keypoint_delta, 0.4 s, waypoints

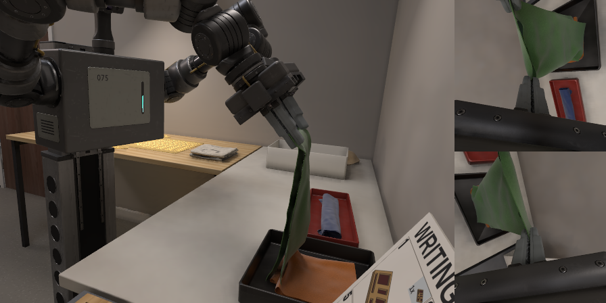R 118 85 503, 64 76 -11, 71 -64 -29, 3. L 155 75 623, 49 75 -45, -43 65 63, 2. Base. Camera 1161, 1 22 98, 100 -5 0

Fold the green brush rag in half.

R523509489509492497502497500 L517514492509494496504499502 B500500500
